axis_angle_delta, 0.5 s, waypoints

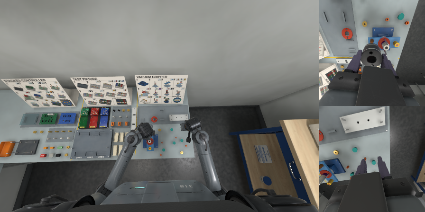R 298 -199 157, 0 0 -100, 0 -100 0, 35. L 269 71 189, 0 0 -100, -98 19 0, 57. Base. Camera 212 -2 981, 31 -1 -95, -3 -100 0

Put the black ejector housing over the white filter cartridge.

right position: 0.0 0.0 0.0; rotation: -0.64 -0.77 -0.05 0.1
left position: -5.8 0.4 0.3; rotation: -0.02 0.00 -1.00 3.5; gripper: 4.6
base: 0.0 0.0 0.0
